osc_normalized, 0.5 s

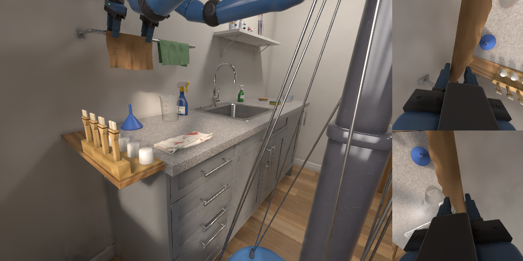R 802 -32 1364, 44 1 -90, 90 1 44, 36. L 799 144 1365, 44 0 -90, -90 -1 -44, 36. Base. Camera -110 573 1199, 64 -70 -31, -74 -68 1

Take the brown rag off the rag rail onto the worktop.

[-0.009, 0.000, -0.011, 0.000, 0.000, 0.000, 0.23, -0.002, 0.000, -0.021, 0.000, 0.000, 0.000, 0.23, 0.000, 0.000, 0.000]
